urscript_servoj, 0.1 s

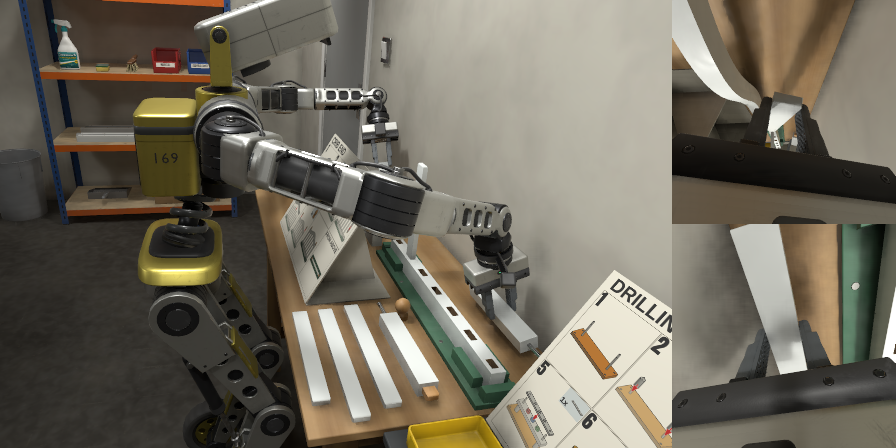R joints 87 49 -106 81 -100 56 -54, 566 -306 52, 31 1 -95, -95 -1 -31, 35. L joints 75 58 -72 65 -65 87 81, 513 337 151, 2 -57 -82, 97 -21 16, 29. Torso joints 398. Base. Camera 43 -1019 588, 22 88 -41, 98 -21 5
servoj([1.5229, 0.8596, -1.8543, 1.4148, -1.7463, 0.9817, -0.9359]) # right
rq_move(173) # right
servoj([1.3117, 1.0085, -1.2513, 1.1307, -1.1390, 1.5235, 1.4053]) # left
rq_move(188) # left
set_torso([0.398])
set_base([0.000, 0.000, 0.0000])

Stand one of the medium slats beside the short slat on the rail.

servoj([1.5418, 0.8830, -1.8497, 1.4447, -1.7443, 1.0008, -0.9355]) # right
rq_move(195) # right
servoj([1.3565, 1.0346, -1.2531, 1.2589, -1.2143, 1.5048, 1.4038]) # left
rq_move(210) # left
